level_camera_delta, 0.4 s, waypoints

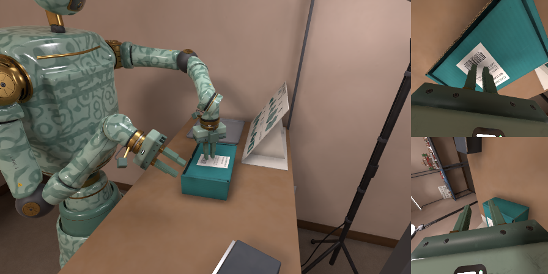R -80 396 548, 83 53 -18, -52 85 11, 40. L 16 464 719, 0 100 0, 92 0 38, 14. Base. Camera 565, 0 47 88, 100 0 0

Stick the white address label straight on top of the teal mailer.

R500499499500500500500 L478512504500501501500 B500500501
